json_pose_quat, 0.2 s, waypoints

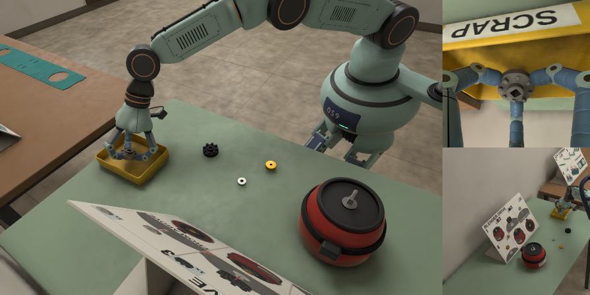R 757 -143 29, 45 10 -89, 20 96 20, 36, tips 0 -26 132, 22 13 132, -22 14 132. Camera 804 402 537, -37 -60 -71, -83 56 -4
{"arm": {"position": [0.757, -0.143, 0.029], "rotation": [0.222, 0.119, 0.965, 0.078], "gripper": 0.036, "thumb": [0.000, -0.026, 0.132], "index": [0.022, 0.013, 0.132], "middle": [-0.022, 0.014, 0.132]}}

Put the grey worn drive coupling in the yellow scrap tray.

{"arm": {"position": [0.757, -0.143, 0.020], "rotation": [0.219, 0.114, 0.966, 0.079], "gripper": 0.022, "thumb": [0.000, -0.020, 0.129], "index": [0.014, 0.008, 0.128], "middle": [-0.015, 0.009, 0.128]}}
